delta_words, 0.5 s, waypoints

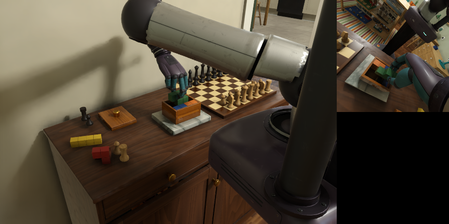R 27 423 846, 2 100 0, 60 -1 -80, 19, tips 15 29 124, 24 63 125, 6 63 126, -10 43 56, -22 41 51. Base. Camera 537, 0 51 86, 100 1 0

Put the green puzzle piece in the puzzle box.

R right 1 down 12 close 15t501514496i499494498m500493497r500500500l500500500 B500500500
